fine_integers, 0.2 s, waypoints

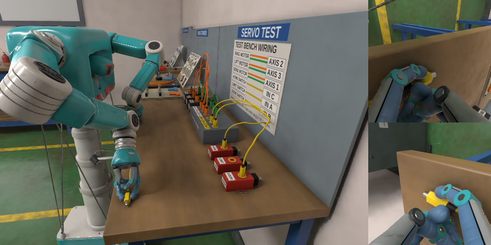R 293 -483 843, 8 -67 -73, 64 60 -48, 0, tips 0 26 79, 18 0 126, 0 19 126, 16 0 92. L 229 112 844, -7 67 -74, -76 45 48, 0, tips 0 -26 79, 14 0 125, 0 -21 126, 15 0 93. Base. Camera 426 -950 1256, 5 92 -39, 100 -5 0
29256,-48321,84333,8735,25141,-9387,0,0,2604,7861,1811,0,12565,0,1857,12568,1560,0,9184,22946,11191,84437,-11693,24550,9961,0,0,-2595,7888,1372,0,12461,0,-2088,12626,1483,0,9279,0,0,0

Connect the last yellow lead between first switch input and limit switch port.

29420,-48226,85153,8877,25184,-9313,0,0,2327,8523,847,0,12209,0,849,12204,2028,0,8144,23002,11165,85154,-11886,24739,9711,0,0,-2344,8456,827,-200,12235,100,-886,12195,1773,0,8383,-1,1,-1
